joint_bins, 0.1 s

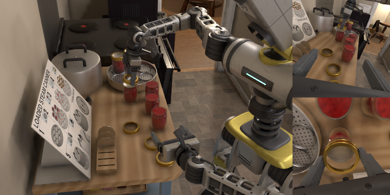R joints 95 120 -102 112 -97 77 -166, 228 -553 126, 12 -4 -99, 34 94 0, 69. L joints 63 28 -88 100 -36 31 -85, 340 -124 178, -24 -95 -18, -97 25 0, 94. Torso joints 485. Base. Camera 840 491 891, -45 -67 -59, -83 55 1

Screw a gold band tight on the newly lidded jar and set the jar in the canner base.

127 128 125 127 127 124 128 135 128 128 128 128 128 128 128 217 128 128 128 128
